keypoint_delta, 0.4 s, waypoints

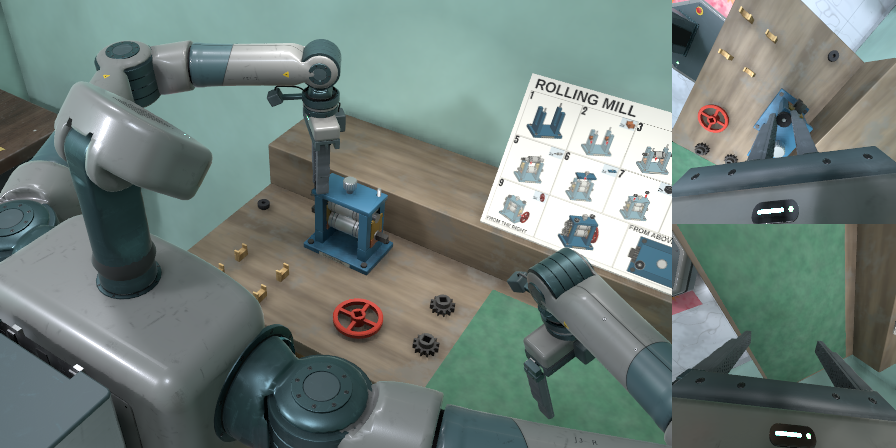R 388 890 691, 33 94 9, 82 -33 48, 120. L -21 843 1149, 0 100 0, -21 0 98, 27. Base. Camera 1008, 1 64 77, 100 -1 0

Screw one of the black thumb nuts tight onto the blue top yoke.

R500500500 L499499502499500510504500490 B500500500
